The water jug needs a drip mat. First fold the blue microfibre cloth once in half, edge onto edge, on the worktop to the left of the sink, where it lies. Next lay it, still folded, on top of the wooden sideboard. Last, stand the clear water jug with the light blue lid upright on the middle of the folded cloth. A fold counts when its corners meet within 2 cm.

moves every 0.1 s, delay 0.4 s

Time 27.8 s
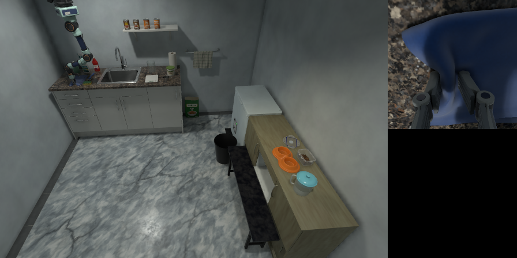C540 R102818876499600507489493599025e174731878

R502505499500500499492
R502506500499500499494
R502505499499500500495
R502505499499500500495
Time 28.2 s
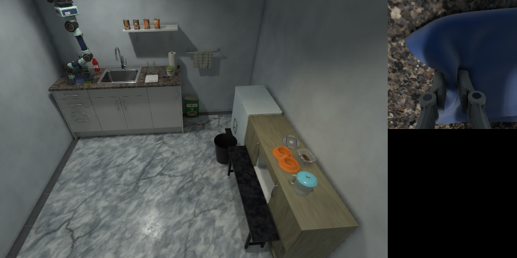C540 R102817876499600508490492599012e174731878

R502505498499500499495
hold
hold
R502497501
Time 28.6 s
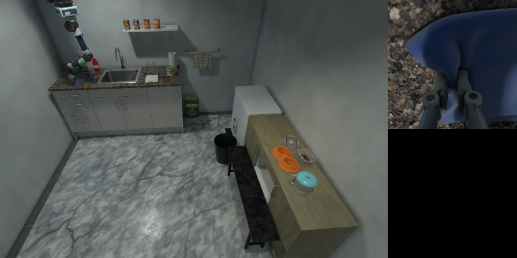C540 R102817876499600508490492599009e174731878

R502488504500500500500
R501478508501500500500
R499469510502500500500
R498462512503500500500
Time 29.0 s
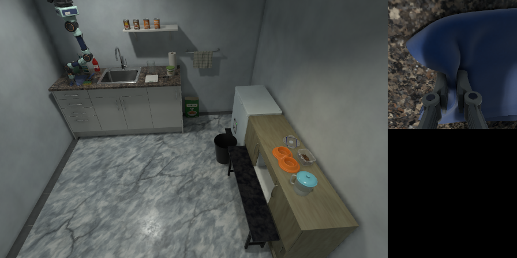C540 R102817876499600508490492599009e174731878

R498458513503500500500
R499455512503500500500
R498455511504500500500
R499456510504500500500
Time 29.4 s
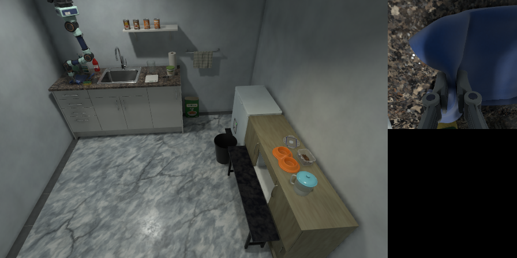C540 R102803881498599510490490599009e178730877

R499457509504500500500
R500461508503500499500
R499469507503500499500
R499482504
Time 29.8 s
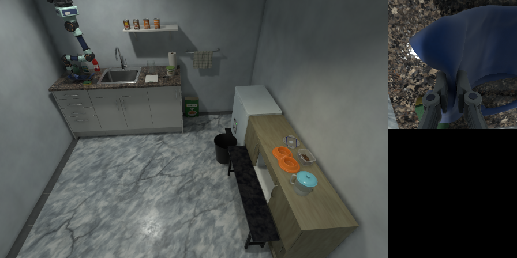C540 R102787885498599514490486598009e180729876

hold
R500499500
hold
hold
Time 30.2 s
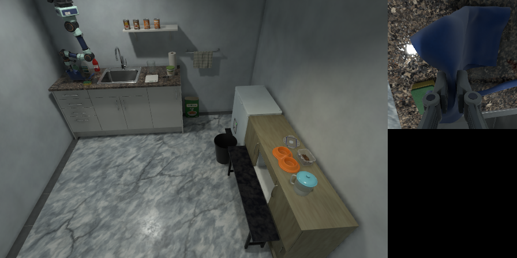C540 R102774887498599517489483598009e178730876

hold
R500500498
R498500487500497500500
R496501475499493500500
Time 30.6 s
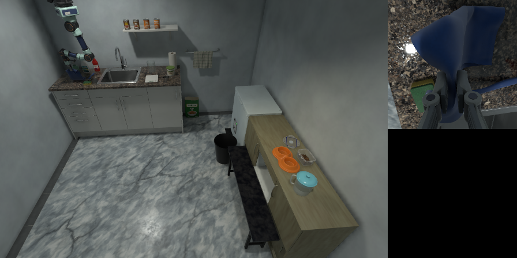C540 R102774887498599517489483598009e178730876

R494501462497490500500
R494501455496488500500
R495501450495487500500
R498501448495486500500
R504501447495486499500
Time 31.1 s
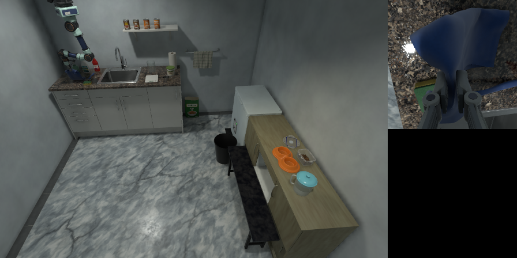C540 R101774881497599517484483597009e177730879

R508501446495486498500
R513500448495486498500
R516500450495486498500
R521500451496486497500
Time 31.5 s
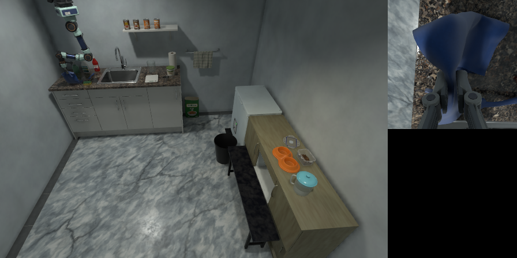C540 R099774861495599512467487593009e171731882

R524499453496486496500
R528499456497487496500
R529499459497488497500
R527499463497489497500
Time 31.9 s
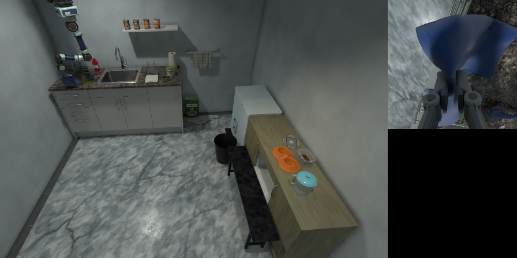C540 R104774839495600506450492586009e165732882

R522499470497490497500
R513499482
R505500493
hold
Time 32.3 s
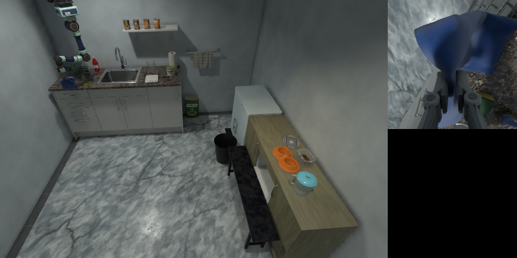C540 R115774822498600503435496576009e161732880

hold
hold
hold
B499500500
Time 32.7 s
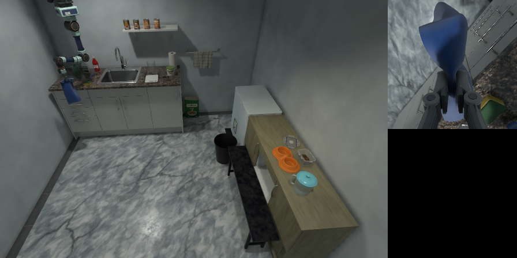C540 R119774815500600500431499572009e160732879

R500500500499499500500 B496499501
B491498502
B486497503
R501499499500499500500 B481495504
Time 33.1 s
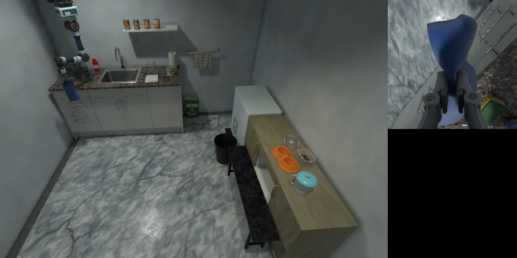C540 R119774816500600500431500572009e160732878

B476494506
B472493507
B467492508
B462490509
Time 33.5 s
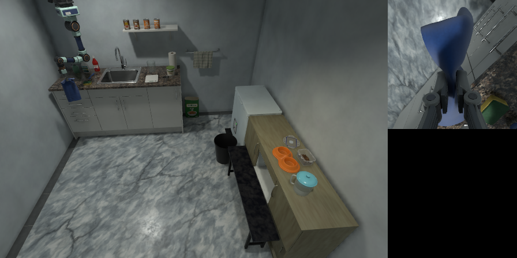C540 R123774813500600500430500571009e164732876

B457489511
B454489512
B450488512
B447487513
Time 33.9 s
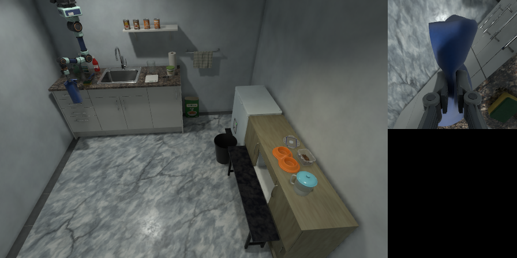C540 R135774806500600500428500570009e176732869

B443485514
B439484515
B437484515
B435483516
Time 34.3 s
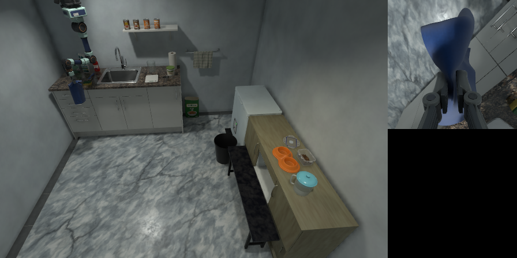C540 R155774795500600500426500567009e194732860

B432482517
R500500500 B429482518
B426481518
B426481518
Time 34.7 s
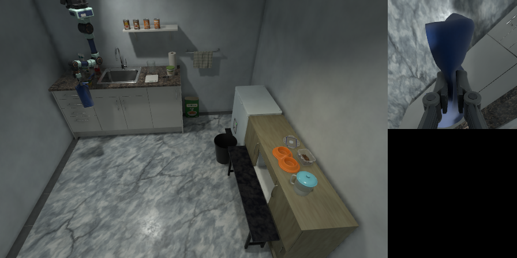C540 R181774782500600500423500564009e218732848

B426481518
B425481519
B422480519
B422480519
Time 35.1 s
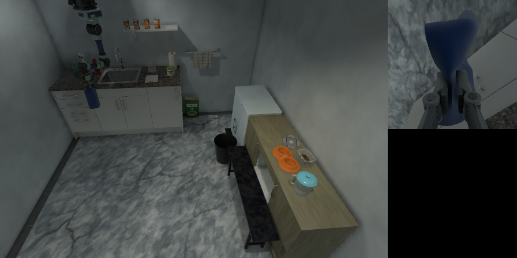C540 R213774768500600500420500560009e246732836

B423480519
B424480519
B424480519
B426481518
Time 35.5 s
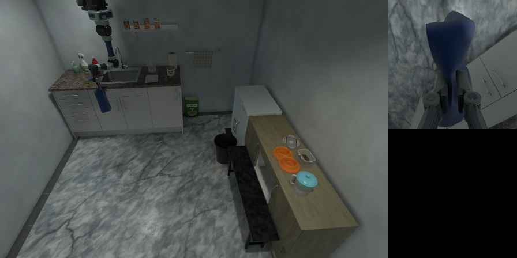C540 R247774756500600500417500556009e277732824

B426481518
B429481517
B431482517
B434483516
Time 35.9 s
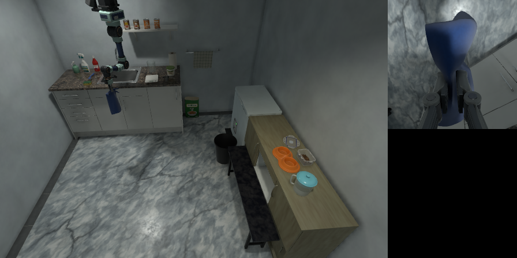C540 R285774743500600500414500550009e307732815

B436484516
B438484515
B443485514
B444486514
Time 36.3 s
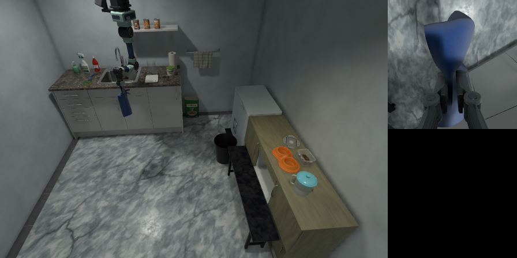C540 R314774736500600500412500547008e336732808

B449487513
B453488512
B458489510
B461491509
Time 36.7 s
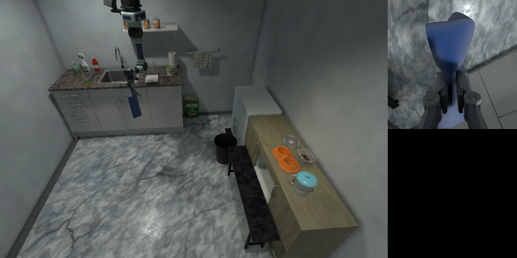C540 R342774730500600500410500543008e361732803

B465492508
B469492508
B474493507
B480495505
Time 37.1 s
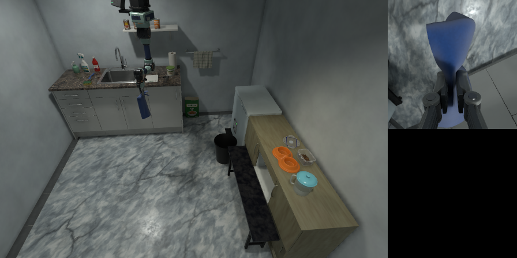C540 R366774726500600500408500540008e379732800

B485497504
B489498503
B494498501
B497499500
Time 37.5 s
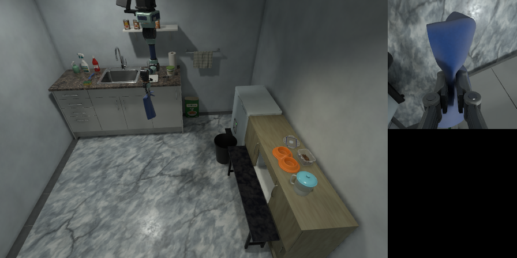C540 R378774724500600500408500538008e390732798

B496501501
B491502503
B484503504
B479504505
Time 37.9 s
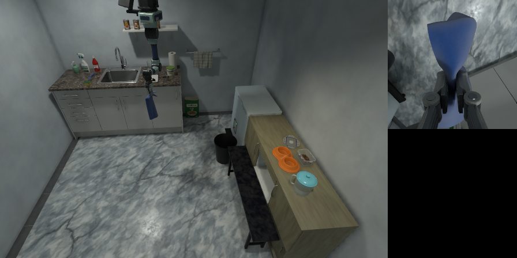C540 R382774724500600500407500537008e393732798

B474505506
B470506508
B464506509
B460507510
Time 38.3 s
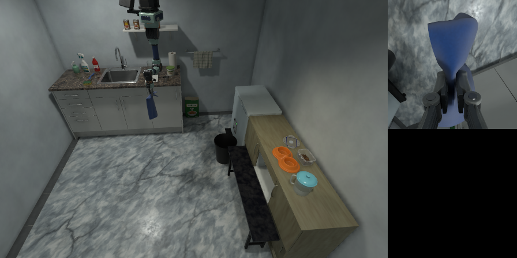C540 R386774721500600500407500537008e398732795

B456508511
B452509512
B448509513
B444510514
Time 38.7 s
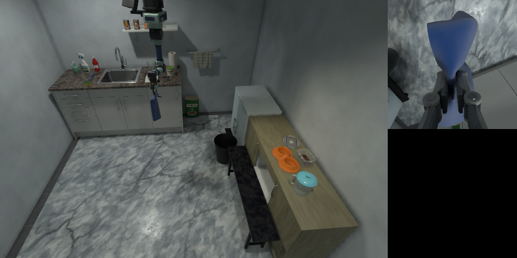C540 R399774714500600500406500535008e410732788

B441510515
B437511515
B434512516
B430513517
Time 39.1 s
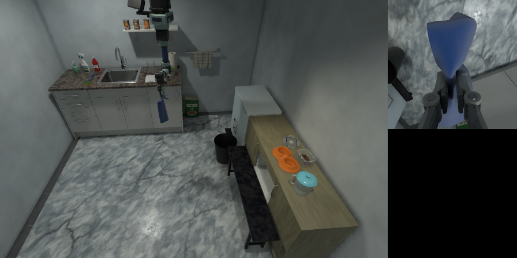C540 R423774703500600500405500531008e429732777

B430512518
B427512518
B426513519
B423513519
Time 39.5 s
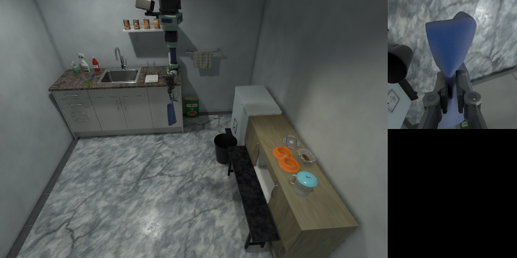C540 R447774692500600500404500527008e453732765

B424513519
B422513519
B421514520
B422514519
